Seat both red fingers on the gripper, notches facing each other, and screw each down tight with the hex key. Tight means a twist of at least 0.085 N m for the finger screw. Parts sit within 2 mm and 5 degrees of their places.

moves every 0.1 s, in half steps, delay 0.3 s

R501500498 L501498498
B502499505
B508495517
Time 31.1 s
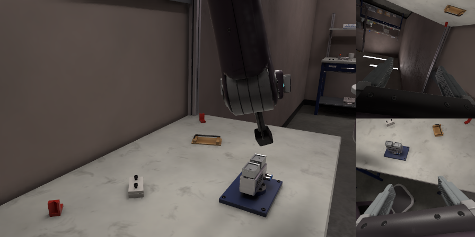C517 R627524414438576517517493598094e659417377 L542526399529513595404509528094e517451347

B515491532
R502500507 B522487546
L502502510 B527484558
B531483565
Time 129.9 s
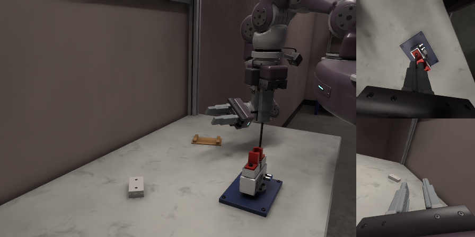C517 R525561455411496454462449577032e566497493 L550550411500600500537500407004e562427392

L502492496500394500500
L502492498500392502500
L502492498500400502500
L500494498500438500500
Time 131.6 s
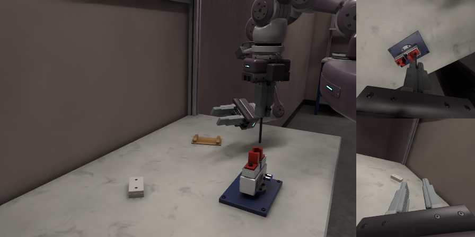C517 R530561454411496454462449577032e571497491 L550547411500600500595500530004e566426389

hold
L498498498
hold
hold
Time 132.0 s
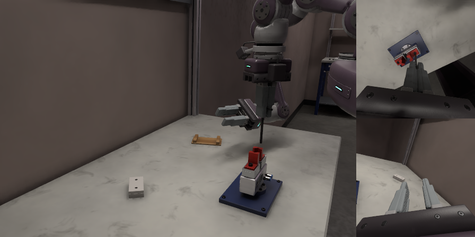C517 R532561453411496454462449577032e573497490 L551547411500600500595500530004e568427388

hold
hold
hold
hold
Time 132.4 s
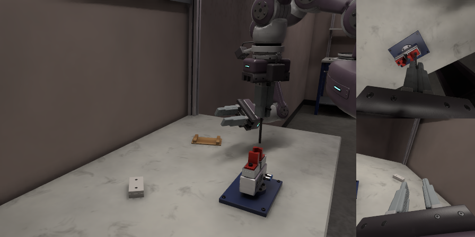C517 R532561453411496454462449577032e573497490 L550547411500600500595500530004e567426388

L502508496
L502518494
L502520494
L502514498
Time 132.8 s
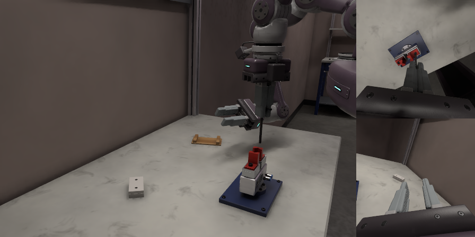C517 R532561453411496454462449577032e573497490 L550548411500600500595500530004e567426388

L502506498
L502502496
hold
hold
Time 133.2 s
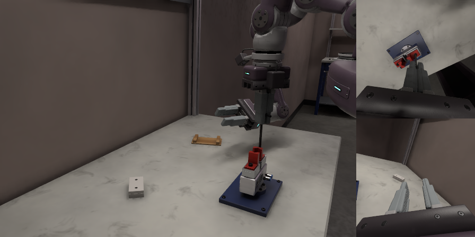C517 R532561453411496454462449577032e573497490 L550552410500600500595500530004e566429390

L500500498
L500502498
L502506498
L502508498500508500500
L502506500500548500500
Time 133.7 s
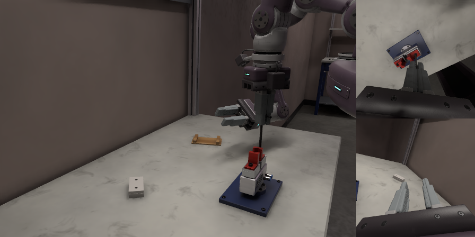C517 R532561453411496454462449577032e573497490 L550552410500600500595500530004e565429390

L500504502502590500500
L500504502502610500500
L500504502502614498500
L500504500502614498500
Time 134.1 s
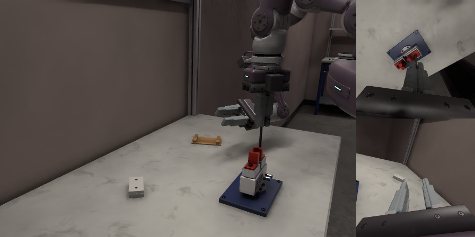C517 R532561453411496454462449577032e573497490 L550553410500600499599500515004e565430391

L500504500502614498500
L502502500502614500500
L502498500502612500500
L502498500502612500500
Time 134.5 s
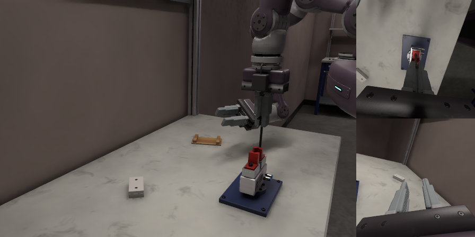C517 R532561453411496454462449577032e573497490 L550553410500600499577499436004e565431392

L500498500502612498500
L500498500502614498500
L500498500502614500500
L502498500502612500500
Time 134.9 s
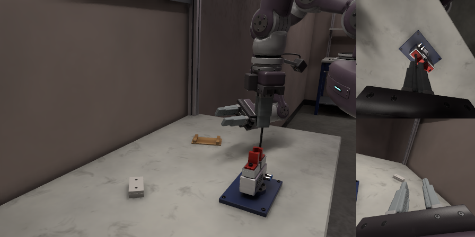C517 R532561453411496454462449577032e573497490 L550554410499600500500500400004e565431392

L500498500500608500500
L500498500502582502500
L502498500502552502500
L500498500502540500500
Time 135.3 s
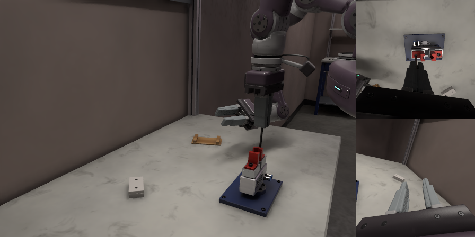C517 R532561453411496454462449577032e573497490 L550554411500600500431500427004e564431392

L500498500502538500500
L500498498502538502500
L502498498502542502500
L502498500502568500500
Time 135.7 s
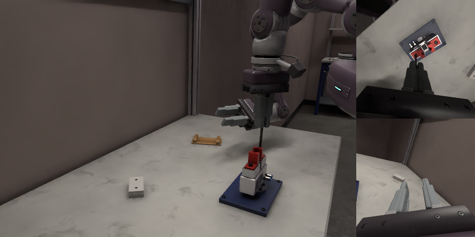C517 R532561453411496454462449577032e573497490 L550554411500600499402500478004e565431392

L500498500500598500500
L500500498502610500500
L502500498502612500500
L500498498502612500500
